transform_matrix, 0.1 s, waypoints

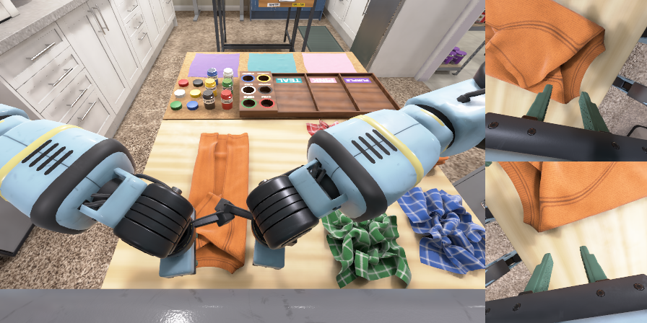R 317 -47 827, 9 1 -100, 99 -14 8, 45. L 303 109 824, 7 0 -100, -99 -13 -7, 45. Base. Head 0 53. Camera 199 0 1272, 61 0 -80, 0 -100 0
right matrix: 0.140 0.986 0.086 0.317 0.990 -0.141 0.011 -0.047 0.023 0.083 -0.996 0.827; gripper: 0.045
left matrix: 0.131 -0.989 0.068 0.303 -0.991 -0.131 0.004 0.109 0.005 -0.067 -0.998 0.824; gripper: 0.045
base: 0.000 0.000 0.000
head: 0.000 0.921

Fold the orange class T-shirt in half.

right matrix: -0.002 0.998 0.066 0.293 1.000 0.002 0.000 -0.028 0.000 0.066 -0.998 0.817
left matrix: 0.007 -0.998 0.069 0.295 -1.000 -0.007 0.002 0.097 -0.002 -0.069 -0.998 0.819
head: 0.000 0.925
